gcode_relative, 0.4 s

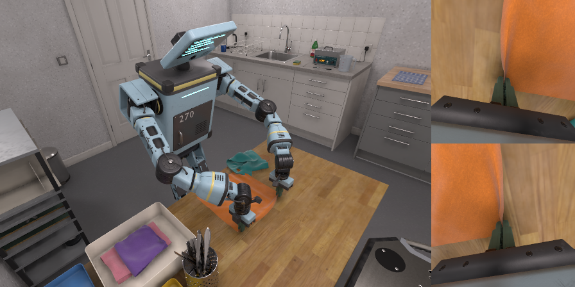R 542 -157 763, -1 0 -100, 100 -5 -1, 2. L 552 136 763, -1 0 -100, -100 5 1, 2. Base. Camera 957 -693 1651, -60 59 -54, 72 70 -4

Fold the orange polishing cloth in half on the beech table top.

T1 G91 G1 X-2.5 Y0.6 Z0.0 A0.0 B-0.2 C0.1 S1.6
T2 G91 G1 X-1.9 Y0.0 Z0.0 A0.0 B0.0 C0.0 S7.3
